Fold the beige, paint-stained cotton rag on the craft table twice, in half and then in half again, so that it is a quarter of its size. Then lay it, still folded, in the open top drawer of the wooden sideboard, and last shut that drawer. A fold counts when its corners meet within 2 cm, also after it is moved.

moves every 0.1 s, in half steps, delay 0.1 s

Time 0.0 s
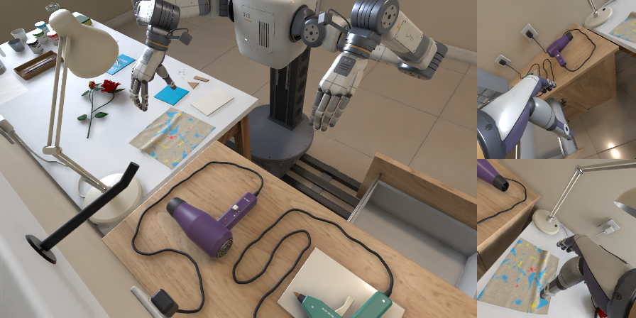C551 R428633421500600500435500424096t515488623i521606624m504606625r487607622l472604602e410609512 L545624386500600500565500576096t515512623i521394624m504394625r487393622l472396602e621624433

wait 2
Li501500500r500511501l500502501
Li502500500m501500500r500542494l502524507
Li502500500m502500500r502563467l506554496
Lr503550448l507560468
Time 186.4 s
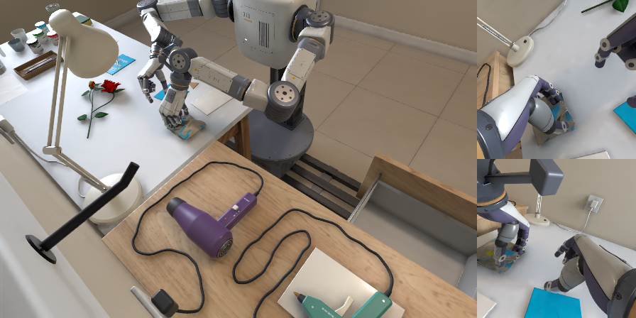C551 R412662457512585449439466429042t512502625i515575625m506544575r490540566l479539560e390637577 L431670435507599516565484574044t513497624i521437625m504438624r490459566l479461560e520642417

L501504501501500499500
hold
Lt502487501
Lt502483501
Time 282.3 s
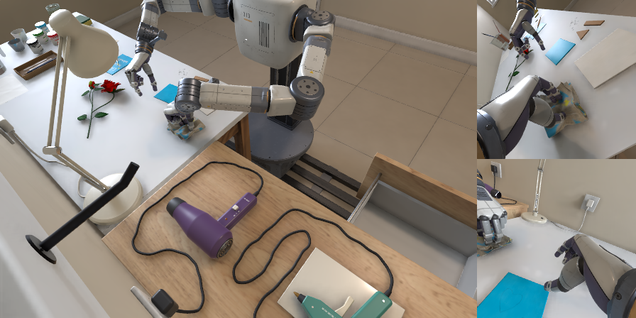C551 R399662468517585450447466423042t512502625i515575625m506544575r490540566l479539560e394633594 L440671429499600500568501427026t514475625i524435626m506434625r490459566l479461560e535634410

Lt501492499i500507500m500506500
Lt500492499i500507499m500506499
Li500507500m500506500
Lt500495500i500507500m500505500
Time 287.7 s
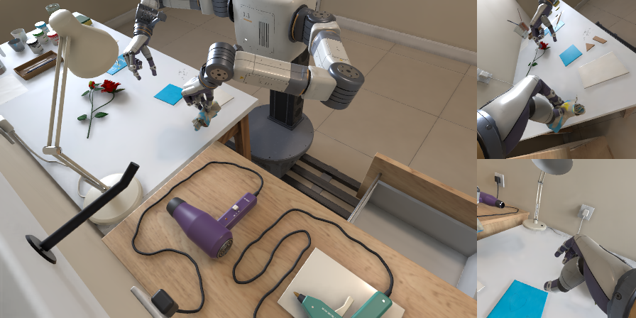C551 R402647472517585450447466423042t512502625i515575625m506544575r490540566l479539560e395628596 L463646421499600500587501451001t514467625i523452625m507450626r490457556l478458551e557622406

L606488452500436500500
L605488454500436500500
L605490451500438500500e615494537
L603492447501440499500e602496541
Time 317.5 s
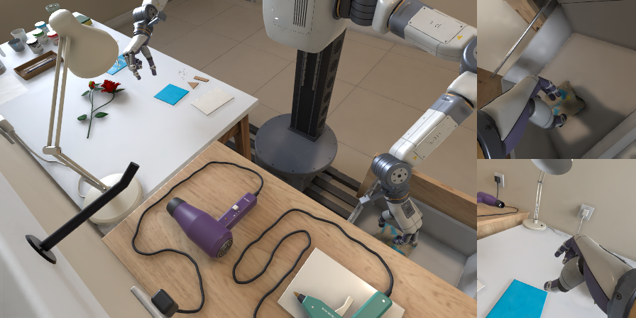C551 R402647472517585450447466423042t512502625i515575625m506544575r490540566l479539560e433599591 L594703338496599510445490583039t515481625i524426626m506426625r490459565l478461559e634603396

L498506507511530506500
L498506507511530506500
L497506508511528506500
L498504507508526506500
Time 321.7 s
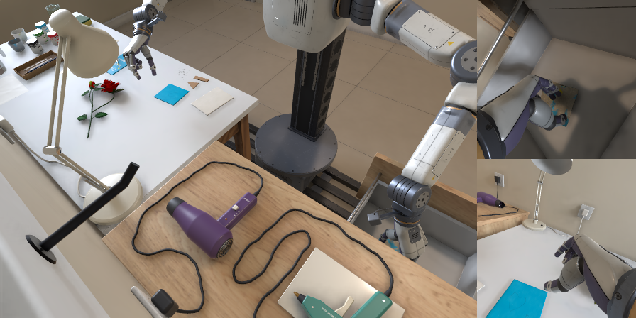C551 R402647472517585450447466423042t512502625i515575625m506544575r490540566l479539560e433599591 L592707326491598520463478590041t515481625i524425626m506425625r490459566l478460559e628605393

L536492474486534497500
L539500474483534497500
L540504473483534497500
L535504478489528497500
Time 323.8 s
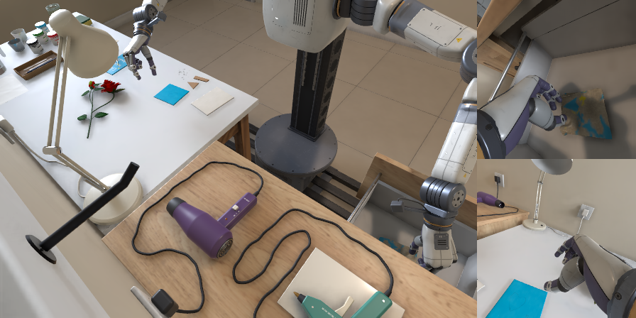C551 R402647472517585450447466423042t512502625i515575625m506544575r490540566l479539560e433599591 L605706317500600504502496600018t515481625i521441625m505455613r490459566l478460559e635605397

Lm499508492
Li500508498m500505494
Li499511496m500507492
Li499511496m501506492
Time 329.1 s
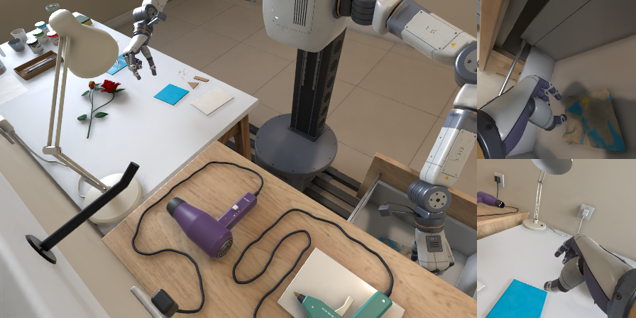C551 R402647472517585450447466423042t512502625i515575625m506544575r490540566l479539560e433598591 L606706314513599494505506600017t515482625i521434625m505465573r490459566l478460559e633606396

L505442553508500506500
L504456554
L503468544504500504500
L501484524
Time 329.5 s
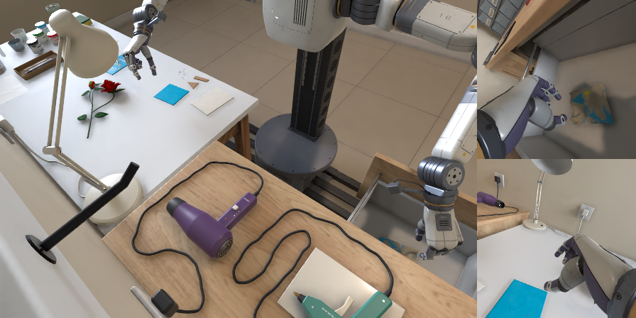C551 R402647472517585450447466423042t512502625i515575625m506544575r490540566l479539560e433598591 L607694324510600498505502600017t515482625i521434625m505465573r490459566l478460559e645600405

hold
hold
L500500500
hold
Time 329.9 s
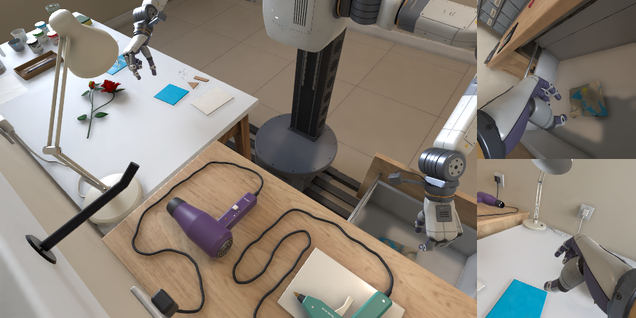C551 R402647472517585450447466423042t512502625i515575625m506544575r490540566l479539560e433598591 L607691327508600499505500600017t515482625i521434625m505465573r490459566l478460559e648599408

L499502499
L489518491500490503500
L478538485497480506500
L471554481497472508500
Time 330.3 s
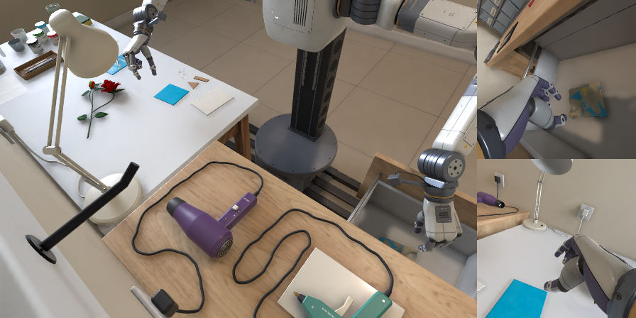C551 R402647472517585450447466423042t512502625i515575625m506544575r490540566l479539560e433598591 L607693326507600499502500600017t515482625i521434625m505465573r490459566l478460559e647600406

L471562481497472508500e442518453
L474562484496474507500
L478554485497480506500
L489548494500488503500
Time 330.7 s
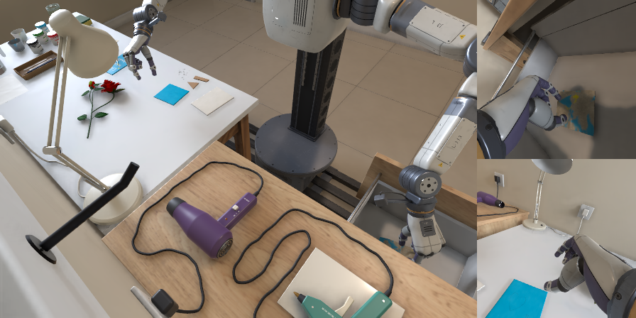C551 R402647472517585451447466423042t512502625i515575625m506544575r490540566l479539560e433599591 L600705322502600498483503598017t515482625i521434625m505465573r490459566l478460559e635604397

L496538498
L500528500
L500518500
L500508500
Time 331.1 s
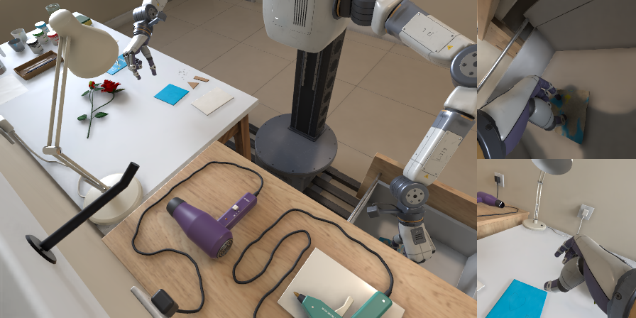C551 R402647472517585450447466423042t512502625i515575625m506544575r490540566l479539560e433599591 L599714321501600498477502597017t515482625i521434625m505465573r490459566l478460559e629608394

hold
L496502496500498500500
L492502488500496500500
L489502483500492500500
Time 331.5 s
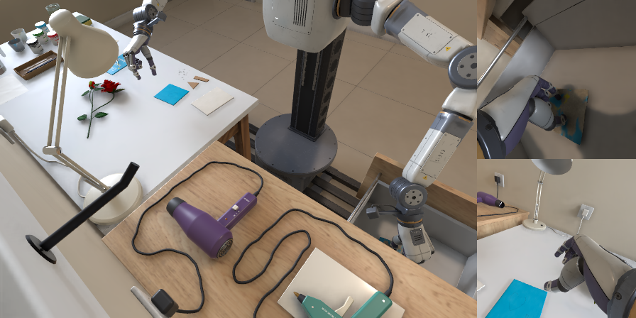C551 R402647472517585450447466423042t512502625i515575625m506544575r490540566l479539560e433599591 L599715321501600498477502597017t514482625i521434625m505465573r490459566l478460559e628608393

L486502480499490501500
L484502480499490501500
L486502480499492499500
L489502486499494499500
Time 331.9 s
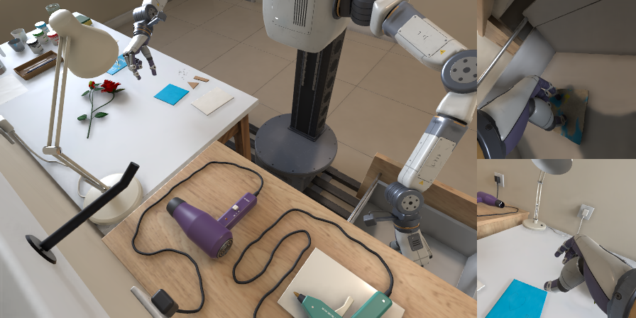C551 R402647472517585450447466423042t512502625i515575625m506544575r490540566l479539560e433599591 L596714317500600497471502596018t514482625i521434625m505465573r490459566l478460559e624610391

L493502490500496500500
L497502494
L499500496
L500490500
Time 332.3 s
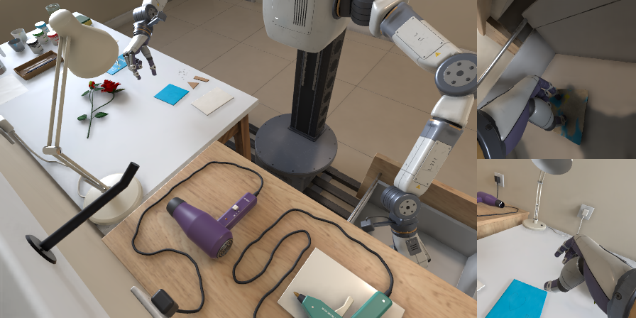C551 R402647472517585450447466423042t512502625i515575625m506544575r490540566l479539560e433599591 L594714315500600498468502595018t514482625i521434625m505465573r490459566l478460559e621611390

L501480499e504482499
L507476496500508497500e510480502
L510476493502518496500
L517478492503528494500
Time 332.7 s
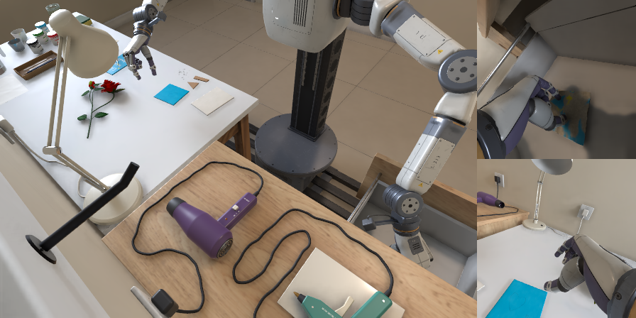C551 R402647472517585450447466423042t512502625i515575625m506544575r490540566l479539560e433599591 L595711314501600497470503595017t515482625i521434625m505465573r490459566l478460559e622608390

L520478489503534494500
L522482488503536494500e526494514
L520486489503536494500e522496512
L522492491504536493500e514500506
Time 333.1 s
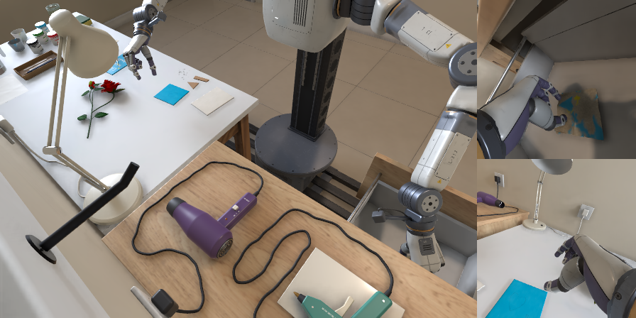C551 R402647472517585450447466423042t512502625i515575625m506544575r490540566l479539560e433599591 L599707312505600499493501600017t515482625i521434625m505465573r490459566l478460559e627606393

L520496489503536494500
L517498489503532494500
L514498492500524494500
L507500496500514497500
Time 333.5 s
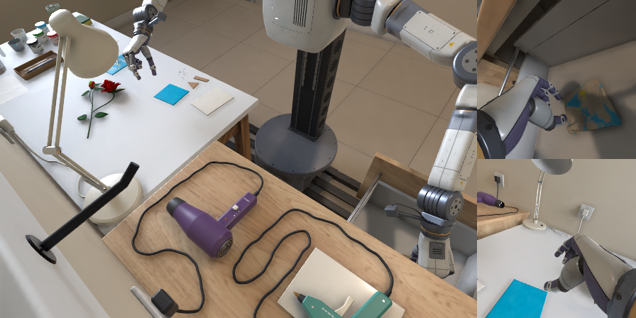C551 R402647472517585450447466423042t512502625i515575625m506544575r490540566l479539560e433599591 L603706310509600500518498598017t515482625i521434625m505465573r490459566l478460559e629606393

L504500499
hold
hold
Lt499506499i500505500
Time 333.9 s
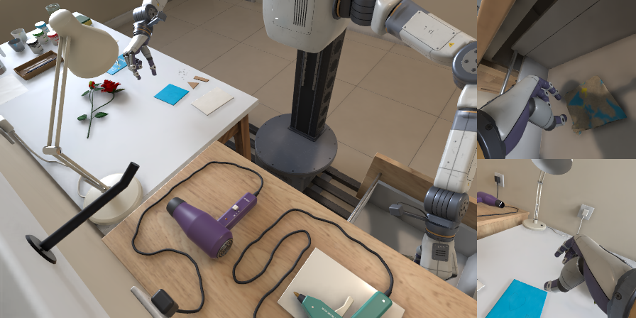C551 R402647472517585450447466423042t512502625i515575625m506544575r490540566l479539560e433599591 L604705310510599499524498597017t515482625i521434625m505465573r490459566l478460559e629606393

Lt497517500
Lt497513501i500505500
Lt498510501i500505500
Lt498509500i500505500
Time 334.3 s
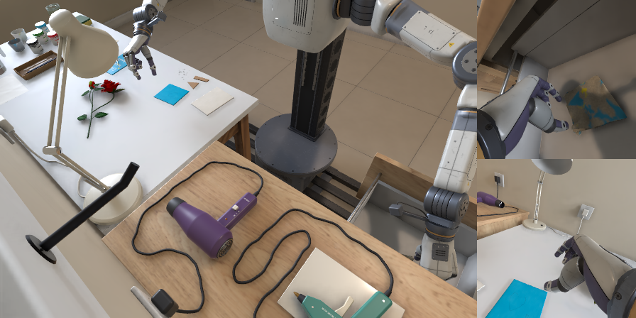C551 R402647472517585450447466423042t512502625i515575625m506544575r490540566l479539560e433599591 L604705310510599499524498597029t512496625i521439625m505465573r490459566l478460559e629606393

Lt498511499i500505500
Lt498512498i500505500
Lt499508498i500502500
Li500501500
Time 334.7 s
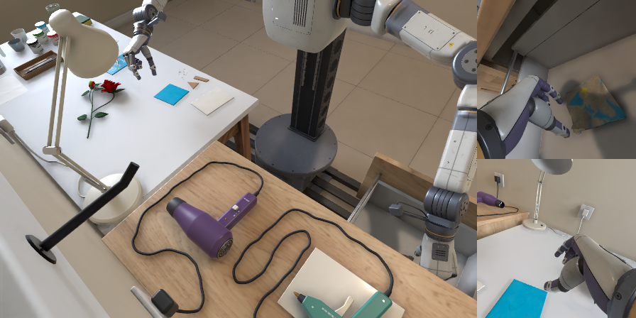C551 R402647472517585450447466423042t512502625i515575625m506544575r490540566l479539560e433599591 L604705310510599499524498597038t510509624i521446625m505465573r490459566l478460559e629606393

hold
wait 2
L500516506494498500500
L500530508489496502500
L498534507489498502500
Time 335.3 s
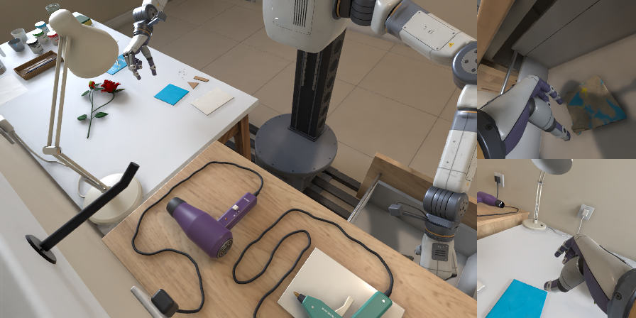C551 R402647472517585450447466423042t512502625i515575625m506544575r490540566l479539560e433599591 L604706310511599498523500597041t510512623i521446625m505465573r490459566l478460559e629606394

L497528503493498501500
L497522500
L499518499499500501500
L499514496
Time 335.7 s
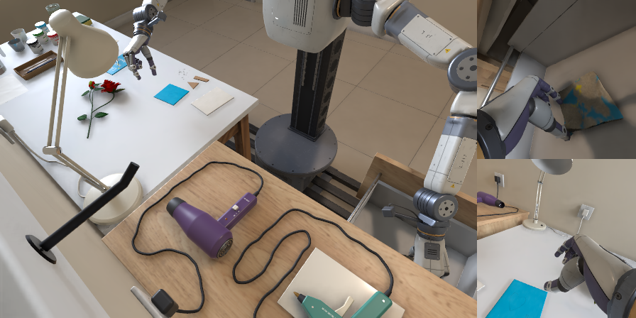C551 R402647472517585450447466423042t512502625i515575625m506544575r490540566l479539560e433599591 L604713311510599493522505598041t510512623i521446625m505465573r490459566l478460559e629610394

L500512497
hold
hold
hold
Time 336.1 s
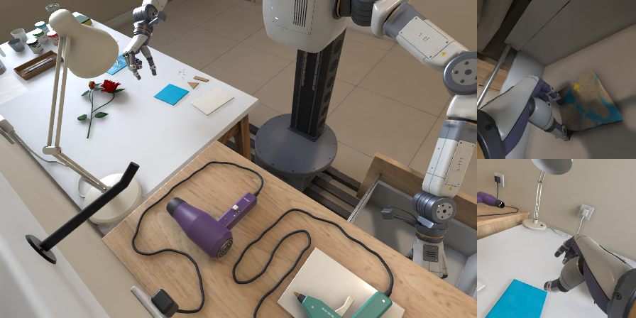C551 R402647472517585450447466423042t512502625i515575625m506544575r490540566l479539560e433599591 L604714310509599492522506597041t510512623i521447625m505465573r490459566l478460559e627612393

Li500495500
hold
Li500495500
Li500495500
Li500494500
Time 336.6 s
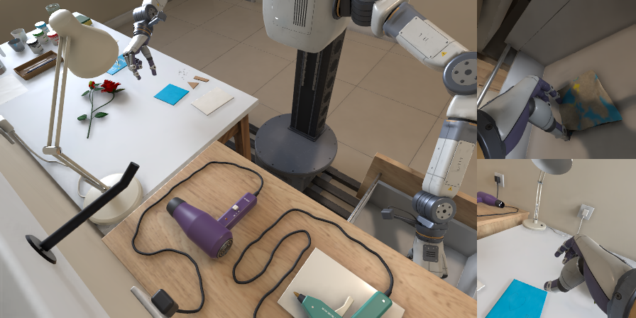C551 R402647472517585450447466423042t512502625i515575625m506544575r490540566l479539560e433599591 L604715310509599492522506597042t510512623i521445624m505465573r490459566l478460559e627612393

Li500492501
Li500491502
Li500491502
hold
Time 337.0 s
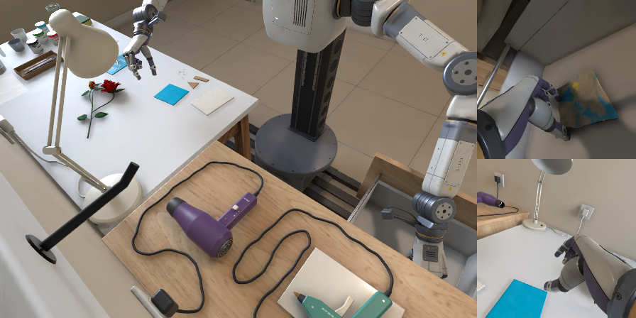C551 R402647472517585450447466423042t512502625i515575625m506544575r490540566l479539560e433599591 L604715310509599492522506597045t510512623i521438624m505465573r490459566l478460559e627612393

hold
hold
L500492500
L500480500
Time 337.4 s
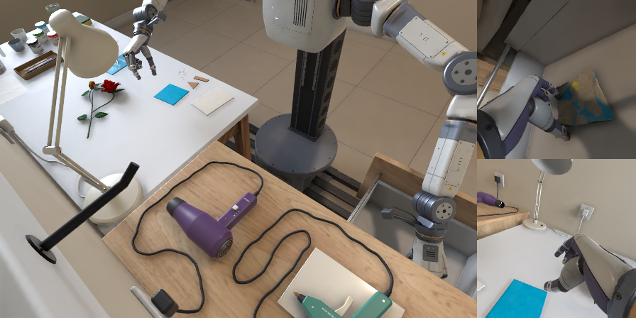C551 R402647472517585450447466423042t512502625i515575625m506544575r490540566l479539560e433599591 L604715310509599492522506597048t510512623i521433625m505465573r490459566l478460559e627612393

L499468493495506494500
L496466487490512490500
L493476484489516488500
L493488484490514490500
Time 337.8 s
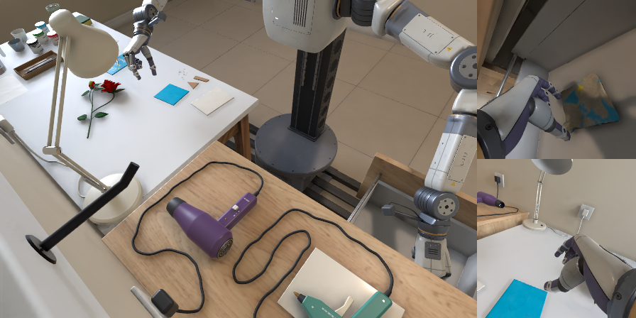C551 R402647472517585450447466423042t512502625i515575625m506544575r490540566l479539560e433599591 L603708308513598487528509596049t510512623i521431626m505465573r490459566l478460559e630609394

L496496490495508494500
hold
hold
Li500507500
Li501505500
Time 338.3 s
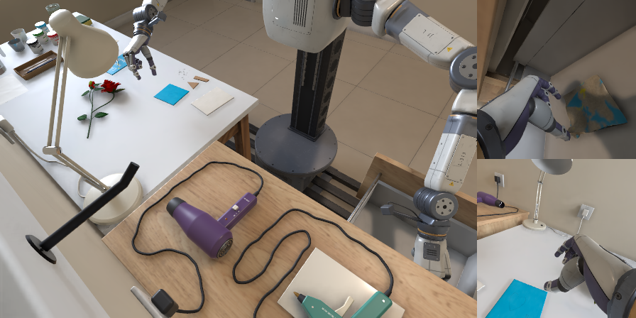C551 R402647472517585450447466423042t512502625i515575625m506544575r490540566l479539560e433599591 L602707307516597483533511594048t510512623i521431626m505465573r490459566l478460559e630610394

Li501506500
Li500507499
Li500507499
Li499508498
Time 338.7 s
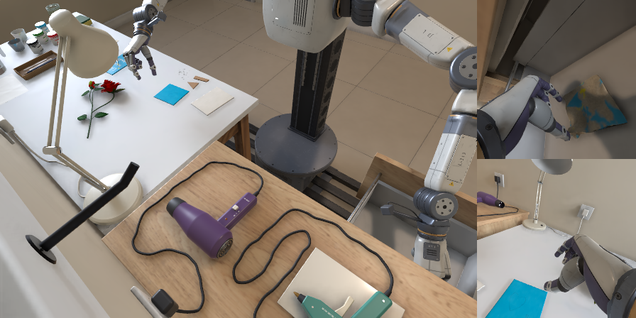C551 R402647472517585450447466423042t512502625i515575625m506544575r490540566l479539560e433599591 L602707307516597483533511594044t510512623i521441625m505465573r490459566l478460559e630610394

Li499508498
hold
Li500504499
hold
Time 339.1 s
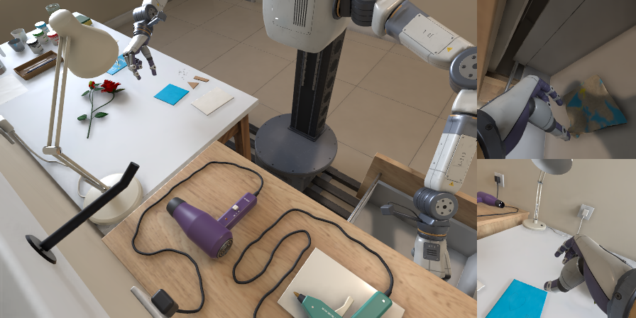C551 R402647472517585450447466423042t512502625i515575625m506544575r490540566l479539560e433599591 L602707307516597483533511594039t510512623i520449623m505465573r490459566l478460559e630610394

hold
L500516500
L500528500
L497530500
L497524497
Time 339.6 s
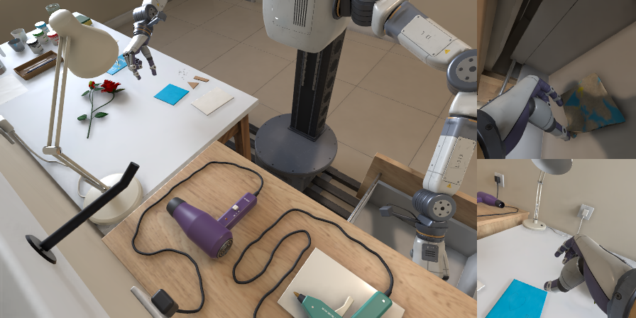C551 R402647472517585450447466423042t512502625i515575625m506544575r490540566l479539560e433599591 L603710307516597483533511594039t510512623i521451623m505465573r490459566l478460559e628612394

L500518497
L497514497
hold
hold
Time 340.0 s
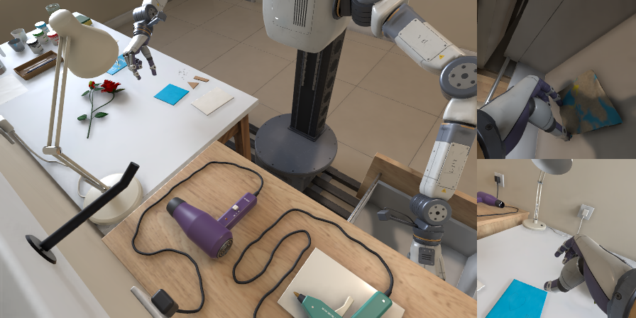C551 R402647472517585450447466423042t512502625i515575625m506544575r490540566l479539560e433599591 L602714306516597483533511594040t509512622i521451623m505465573r490459566l478460559e626615393

hold
Li500492502
Li500494501
Li500494501
Li500493501
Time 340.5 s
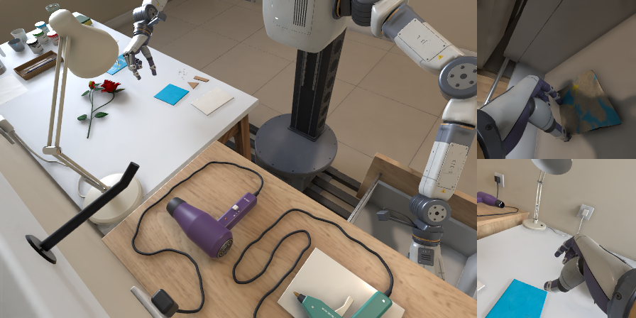C551 R402647472517585450447466423042t512502625i515575625m506544575r490540566l479539560e433599591 L602714306516597484533510594042t508512622i521446624m505465573r490459566l478460559e626615393

Li500492501
Li500492501
hold
hold
